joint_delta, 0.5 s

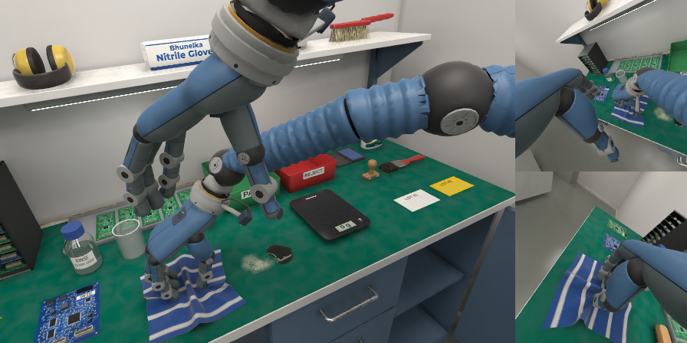R joints 101 -14 -18 40 60 -39 -62, 947 -66 26, 0 0 -100, 79 61 0, 41, tips 27 39 198, 37 108 200, 7 104 200, -22 105 194. L joints 131 11 59 81 99 61 -114, 785 5 356, 0 0 -100, -100 0 0, 154, tips 26 17 196, 37 -167 198, 7 -168 200, -22 -169 194. Torso joints 265. Camera 578 326 602, 33 -81 -49, -94 -34 -7

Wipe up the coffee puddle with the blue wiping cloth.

R496500498498497498502480t500510500i500487500m500490500r500490500
